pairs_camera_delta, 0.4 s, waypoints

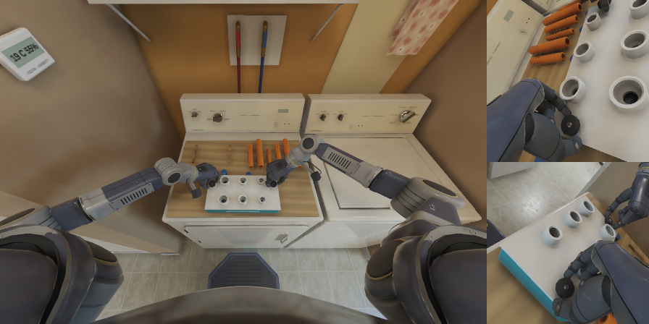R 134 95 708, -1 57 82, -97 21 -15, 19, tips 16 23 124, 16 70 125, 6 44 65, -10 41 58, -22 41 52. L -138 96 711, -1 57 82, -75 54 -38, 19, tips 14 -24 124, 15 -70 125, 6 -45 63, -10 -42 56, -22 -42 51. Base. Head 0 55. Camera 1627, 0 -57 -82

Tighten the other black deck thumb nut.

R: position x=-1 y=+0 z=+0 rotation rx=-0.1 ry=-20.9 rz=-29.7 grip=-4 thumb thumb_x=-1 thumb_y=+4 thumb_z=+0 index index_x=+0 index_y=-4 index_z=+0 middle middle_x=+0 middle_y=+0 middle_z=+9 ring ring_x=+0 ring_y=-1 ring_z=+8 little little_x=+1 little_y=-1 little_z=+7 | L: position x=-1 y=-1 z=+1 rotation rx=+0.2 ry=-19.5 rz=-28.2 grip=-4 thumb thumb_x=+2 thumb_y=-5 thumb_z=+0 index index_x=+0 index_y=+1 index_z=+1 middle middle_x=+0 middle_y=+1 middle_z=+11 ring ring_x=+0 ring_y=+2 ring_z=+10 little little_x=+1 little_y=+2 little_z=+8 | base forward=+0 left=+0 turn_left=+0.0 | head pan=-0.1 tilt=+0.0
